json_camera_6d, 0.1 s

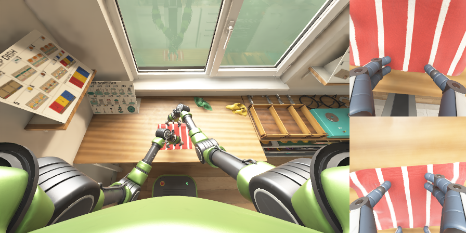R -10 74 1010, 2 53 85, 100 -4 1, 70, tips 0 -44 146, 12 43 146, -12 42 147. L -3 226 916, -1 53 85, 100 -3 3, 70, tips 0 44 145, 12 -43 146, -12 -43 147. Base. Head 0 58. Camera 1708, 0 -53 -85
{"right": {"position": [-0.010, 0.074, 1.010], "rotation": [-0.037, -0.849, 0.527, 0.999, -0.040, 0.006], "gripper": 0.070, "thumb": [0.000, -0.044, 0.146], "index": [0.012, 0.043, 0.146], "middle": [-0.012, 0.042, 0.147]}, "left": {"position": [-0.003, 0.226, 0.916], "rotation": [-0.037, -0.847, 0.530, 0.999, -0.027, 0.027], "gripper": 0.070, "thumb": [0.000, 0.044, 0.145], "index": [0.012, -0.043, 0.146], "middle": [-0.012, -0.043, 0.147]}, "base": [0.000, 0.000, 0.000], "head": [-0.001, 1.013]}

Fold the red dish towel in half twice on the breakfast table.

{"right": {"position": [-0.009, 0.079, 1.019], "rotation": [-0.037, -0.849, 0.527, 0.999, -0.040, 0.007], "gripper": 0.070, "thumb": [0.000, -0.044, 0.146], "index": [0.012, 0.043, 0.146], "middle": [-0.012, 0.042, 0.146]}, "left": {"position": [-0.002, 0.230, 0.926], "rotation": [-0.038, -0.847, 0.530, 0.999, -0.027, 0.027], "gripper": 0.070, "thumb": [0.000, 0.044, 0.145], "index": [0.012, -0.043, 0.146], "middle": [-0.012, -0.043, 0.146]}, "base": [0.000, 0.000, 0.000], "head": [-0.001, 1.013]}
